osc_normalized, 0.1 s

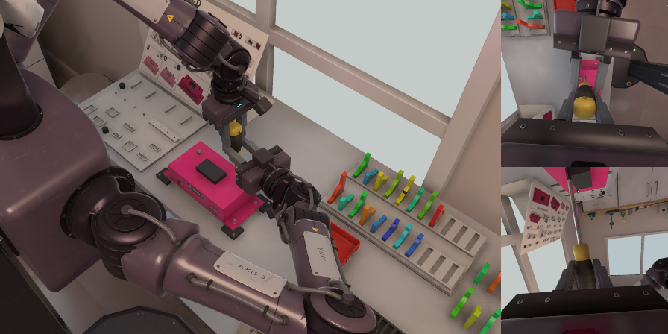R 417 -85 243, 14 99 -6, -99 14 5, 31. L 418 -81 270, 4 -1 -100, -100 9 -4, 31. Base. Camera -76 -599 1038, 46 44 -77, 69 -73 0

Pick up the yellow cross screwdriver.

[0.000, 0.000, 0.000, 0.000, 0.000, 0.000, 0.09, 0.000, 0.000, 0.000, 0.000, 0.000, 0.000, 1.00, 0.000, 0.000, 0.000]
